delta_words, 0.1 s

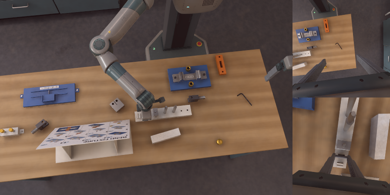R -1 1380 366, 0 100 0, 11 0 -99, 49. L 608 1037 450, 0 100 0, 99 0 12, 128. Base. Camera 1413, 0 95 32, 100 0 0

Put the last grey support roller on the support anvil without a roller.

R right 0 tipaway 0 close 10 L right 0 tipaway 0 B500500500
